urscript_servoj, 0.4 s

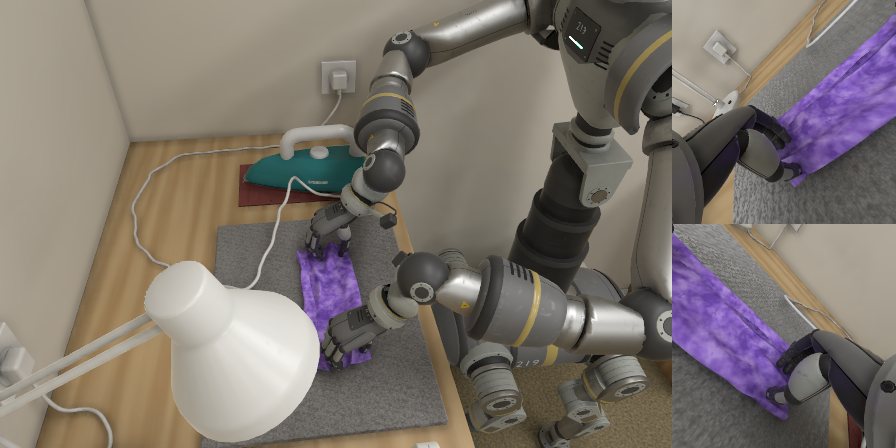R joints 74 4 -97 78 35 -71 85, 572 117 926, 1 0 -100, 100 6 1, 27, tips 12 16 105, 17 56 106, 3 55 106, -11 56 102, -23 58 92. L joints 23 47 -22 99 36 -64 25, 564 330 926, 1 0 -100, -100 -2 -1, 28, tips 12 -16 105, 18 -57 105, 4 -56 105, -11 -57 102, -23 -58 92. Torso joints 308. Camera 642 781 1633, -9 -72 -69, -99 12 1
servoj([1.2960, 0.0633, -1.6966, 1.3595, 0.6023, -1.2358, 1.4764]) # right
rq_move(169) # right
set_thumb([0.012, 0.016, 0.105]) # right
set_index([0.017, 0.056, 0.106]) # right
set_middle([0.003, 0.055, 0.106]) # right
set_ring([-0.011, 0.056, 0.102]) # right
set_little([-0.023, 0.058, 0.092]) # right
servoj([0.4023, 0.8289, -0.3887, 1.7214, 0.6298, -1.1109, 0.4406]) # left
rq_move(165) # left
set_thumb([0.012, -0.016, 0.105]) # left
set_index([0.018, -0.057, 0.105]) # left
set_middle([0.004, -0.056, 0.105]) # left
set_ring([-0.011, -0.057, 0.102]) # left
set_little([-0.023, -0.058, 0.092]) # left
set_torso([0.308])

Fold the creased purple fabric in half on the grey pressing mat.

servoj([1.2926, 0.0625, -1.7004, 1.3550, 0.5952, -1.2320, 1.4791]) # right
rq_move(210) # right
set_thumb([0.012, 0.020, 0.104]) # right
set_index([0.017, 0.047, 0.106]) # right
set_middle([0.003, 0.045, 0.106]) # right
set_ring([-0.011, 0.046, 0.103]) # right
set_little([-0.023, 0.050, 0.092]) # right
servoj([0.3984, 0.8273, -0.3886, 1.7158, 0.6263, -1.0996, 0.4387]) # left
rq_move(199) # left
set_thumb([0.013, -0.019, 0.104]) # left
set_index([0.018, -0.050, 0.105]) # left
set_middle([0.004, -0.048, 0.105]) # left
set_ring([-0.011, -0.049, 0.102]) # left
set_little([-0.023, -0.050, 0.092]) # left
